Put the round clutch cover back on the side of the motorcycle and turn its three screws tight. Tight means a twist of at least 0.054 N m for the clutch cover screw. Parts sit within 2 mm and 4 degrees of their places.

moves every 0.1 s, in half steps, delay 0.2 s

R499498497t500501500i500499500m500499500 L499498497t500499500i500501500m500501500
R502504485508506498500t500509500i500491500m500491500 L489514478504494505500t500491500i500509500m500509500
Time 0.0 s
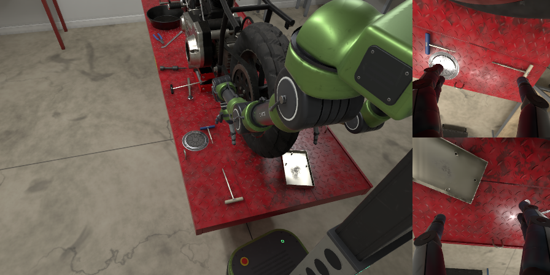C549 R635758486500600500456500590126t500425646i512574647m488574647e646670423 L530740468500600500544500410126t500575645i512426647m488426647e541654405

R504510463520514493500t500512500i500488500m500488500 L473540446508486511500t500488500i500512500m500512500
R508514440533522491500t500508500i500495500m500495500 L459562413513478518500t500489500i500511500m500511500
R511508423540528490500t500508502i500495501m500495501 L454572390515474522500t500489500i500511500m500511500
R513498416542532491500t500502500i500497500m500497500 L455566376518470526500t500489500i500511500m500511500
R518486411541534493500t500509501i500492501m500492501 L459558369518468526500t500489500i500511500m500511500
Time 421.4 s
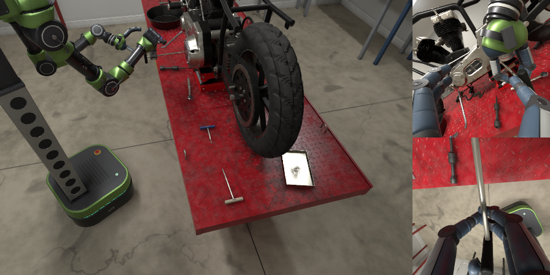C549 R426734612493597525524526406000t500497643i512503645m488503646e381714519 L409712618597500525518571432104t500561646i512440646m488440647e283723571

L500584488
L493582517
L487564548
L482542568
L479508578
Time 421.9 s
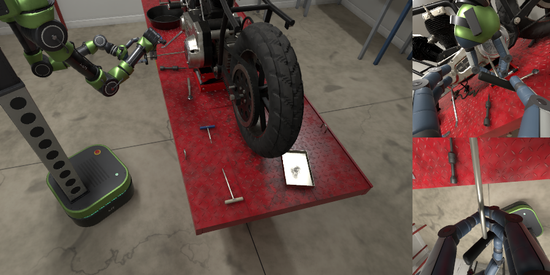C549 R426734612493597525524526406000t500497643i512503645m488503646e381714520 L411726613597500525518571432105t500562646i512440646m488440647e279724568

L479478578
L481448563
L488428542
L496416507
L504418477
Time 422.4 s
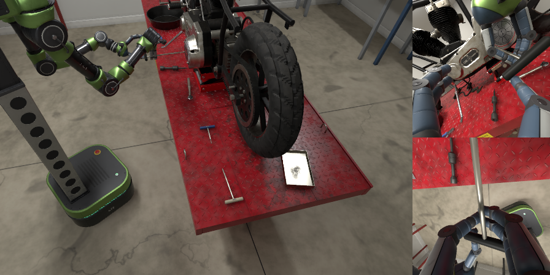C549 R426734612494597525524526406000t500497643i512503645m488503646e381714520 L407724628597500525517571432106t500563646i512440646m488440647e283723572

L511432447
L517454429
L520486419
L520516419
L517548434t500499499
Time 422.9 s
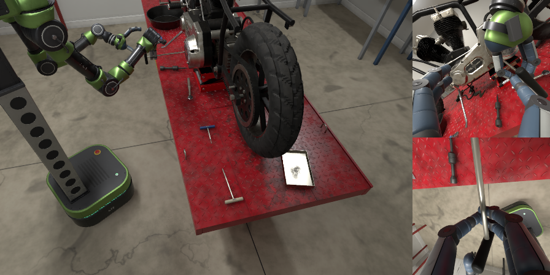C549 R426734612494597525524526406000t500497643i512503645m488503646e381714520 L409713621597500525517571432106t500562646i512440646m488440647e284723572

L509570455
L500580488
L491580520t500502500
L485564551
L482544570
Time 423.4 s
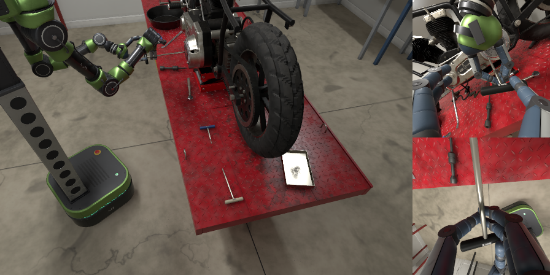C549 R426734612493597525524526406000t500497643i512503645m488503646e381714520 L411724612597500525518571432104t500561645i512440646m488440647e280724568

L479510578t500501500
L480478576
L483446559
L488424537t500499501
L496414507
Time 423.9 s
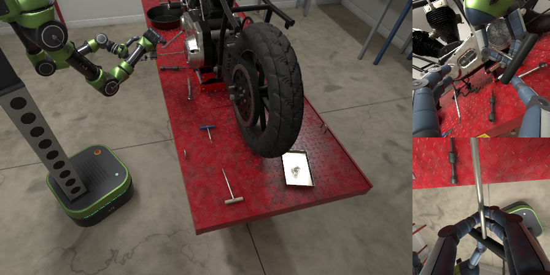C549 R426734612494597525524526406000t500497643i512503645m488503646e381714520 L408728625597500525517571432106t500563645i512440646m488440647e282724571

L502416480
L511434451t500499500
L516456431t500499500
L517490420
L517518420
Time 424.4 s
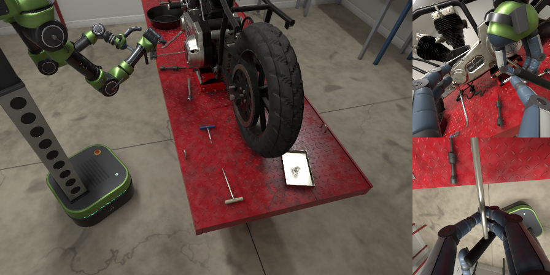C549 R426734612494597525524526406000t500497643i512503645m488503646e381714520 L408713624597500525517571432105t500562646i512440646m488440647e284723573

L514548434
L510568457
L501580489
L494580519
L487564548t500501499
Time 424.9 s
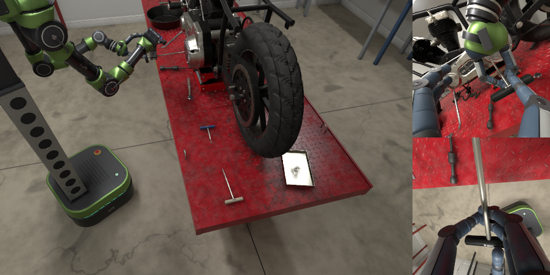C549 R426734612493597525524526406000t500497643i512503645m488503646e381714519 L412721612597500525518571432104t500561646i512440646m488440647e280724569

L482542568
L480510576t500501499
L480478576t500501500
L482446561
L487430543
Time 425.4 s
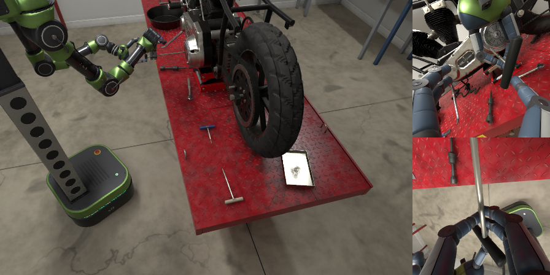C549 R426734612494597525524526406000t500497643i512503645m488503646e381714520 L409729622597500525518571431106t500563645i512440646m488440647e281724570

L492452523t500499501
L492488509t500498501
L487508499
L474512493t500499500
L462504490
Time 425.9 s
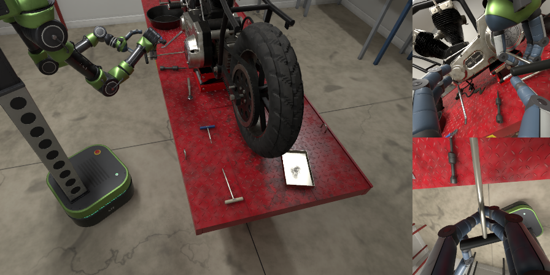C549 R426734612494597525524526406000t500497643i512503645m488503646e381714520 L407721629597500525517571432106t500562646i512440646m488440647e284723573

L456500489
L465500489
L479498493
hold
hold
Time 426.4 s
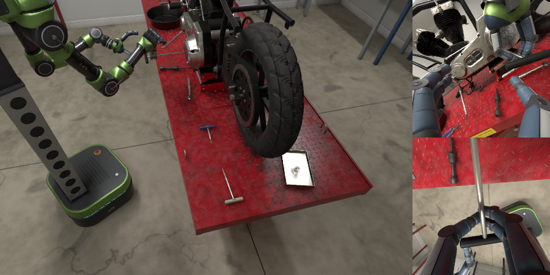C549 R426734612494597525524526406000t500497643i512503645m488503646e381714519 L401722627597500525517571432105t500562646i512440646m488440647e279724569

hold
hold
hold
hold
hold
hold
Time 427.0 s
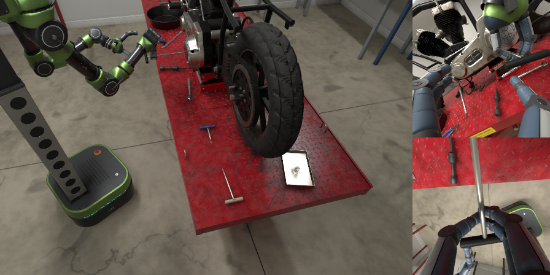C549 R426734612494597525524526406000t500497643i512503645m488503646e381714520 L401722627597500525518571432105t500562646i512440646m488440647e279724569

L510516466t500492500i500509500m500509500
L519532433t500488500i500512500m500512500
L526546405t500488500i500512500m500512500
L524548399494500499500t500488500i500512500m500512500
L518536423457500490500t500488500i500512500m500512500
L510522453415500480500t500488500i500512500m500512500
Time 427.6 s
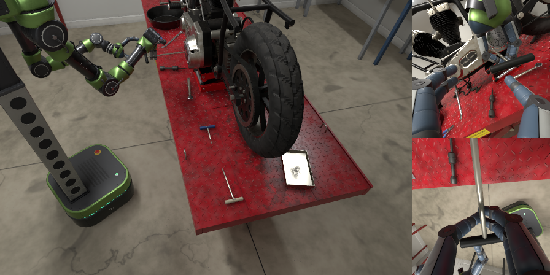C549 R426734612494597525524526406000t500497643i512503645m488503646e381714520 L404727618597500525518571432081t500550646i512451646m488452646e277724567

L505510480380500469500t500488500i500512500m500512500
L499502493362502464500t500488500i500512500m500512500
L498498499356500463500t500489500i500512500m500511500
L497496501354500462500t500492498i500506499m500506499
L499496502354500462500t500497500i500502500m500502500
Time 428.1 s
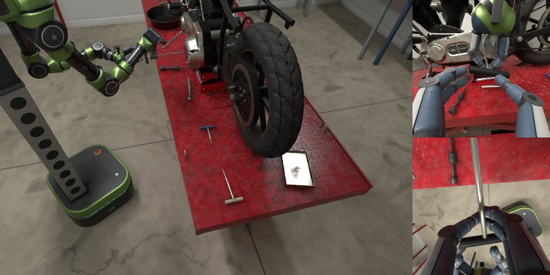C549 R426734612493597525524526406000t500497643i512503645m488503646e381714520 L406731610597501525525516404045t500532646i512469647m488470647e275724566

L497498501352500461500t500494498i500504499m500504499
L499498502352500461500t500485495i500512497m500512497
L499500502359500465500t500498500i500502500m500502500
L507500504396498474500t500505502i500498501m500498501
L515502506438498484500i500495502
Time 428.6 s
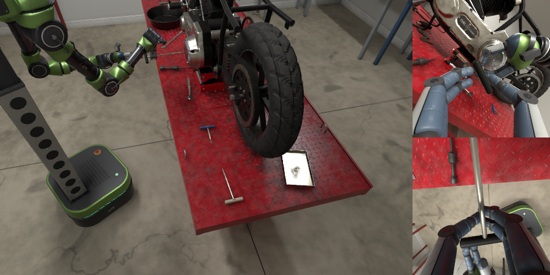C549 R426734612494597525524526406000t500497643i512503645m488503646e381714520 L406730610597500524515420442020t500517642i512481645m488481645e276724566

L524500506
L528500504
L529498505
L526498503
L519496504
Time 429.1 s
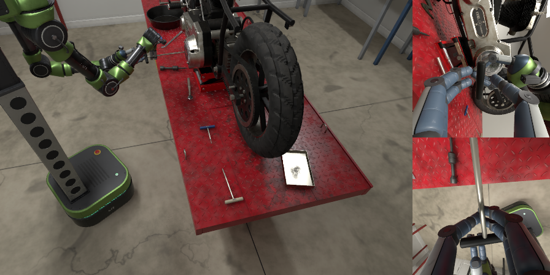C549 R426734612494597525524526406000t500497643i512503645m488503646e381714520 L410731611597500525509406466032t500525645i512476647m488476646e279724568

L509496500500500500500
hold
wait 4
Lt500492500i500508500m500508500
Lt500498500i500502500m500501500
Lt500488496i500509497m500509497
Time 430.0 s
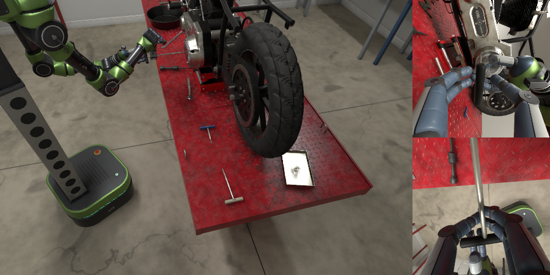C549 R426734612494597525524526406000t500497643i512503645m488503646e381714520 L413730612597500525509406466032t500525645i512476647m488476646e281724569

Lt500495500i500505500m500504500
Lt500497501m500503501
Lt500500502i500502501m500501502
Lt500498501i500503501m500504501
Lt500493497i500506498m500505498
